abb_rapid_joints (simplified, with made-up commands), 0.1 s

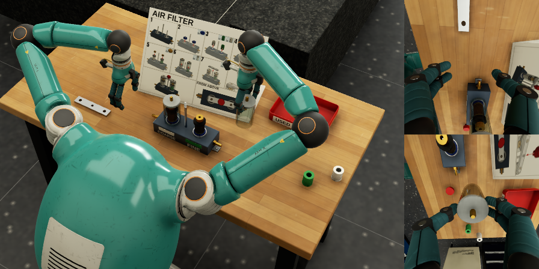R joints 147 74 -86 104 122 -99 63, 454 -173 1049, 0 0 -100, 100 0 0, 46, tips 0 -31 144, 12 31 146, -12 33 146. L joints 123 89 -67 134 -65 94 74, 366 216 950, 0 0 -100, 100 0 0, 75, tips 0 47 145, 12 -45 147, -12 -45 147. Torso joints 355. Base. Camera -653 -660 2337, 55 32 -77, 50 -86 0
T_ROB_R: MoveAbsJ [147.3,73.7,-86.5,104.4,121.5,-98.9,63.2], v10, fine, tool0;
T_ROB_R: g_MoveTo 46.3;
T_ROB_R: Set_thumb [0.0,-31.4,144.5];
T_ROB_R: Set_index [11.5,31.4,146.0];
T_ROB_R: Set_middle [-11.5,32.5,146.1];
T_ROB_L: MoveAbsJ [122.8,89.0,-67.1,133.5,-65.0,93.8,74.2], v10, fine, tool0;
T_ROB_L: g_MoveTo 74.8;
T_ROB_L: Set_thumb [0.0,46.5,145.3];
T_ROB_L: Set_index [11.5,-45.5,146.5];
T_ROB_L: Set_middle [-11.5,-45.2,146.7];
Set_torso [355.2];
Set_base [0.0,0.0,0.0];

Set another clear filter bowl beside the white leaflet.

T_ROB_R: MoveAbsJ [144.5,78.9,-88.0,102.2,117.8,-99.6,54.8], v400, fine, tool0;
T_ROB_R: g_MoveTo 31.7;
T_ROB_R: Set_thumb [0.0,-3.0,134.7];
T_ROB_R: Set_index [11.5,9.5,140.2];
T_ROB_R: Set_middle [-11.5,8.8,140.1];
T_ROB_L: MoveAbsJ [127.3,77.3,-66.6,128.1,-63.5,95.8,82.0], v500, fine, tool0;
T_ROB_L: g_MoveTo 75.2;
T_ROB_L: Set_thumb [0.0,46.3,145.2];
T_ROB_L: Set_index [11.5,-45.9,146.5];
T_ROB_L: Set_middle [-11.5,-46.0,146.6];
Set_torso [354.2];
Set_base [-0.1,-0.1,0.0];
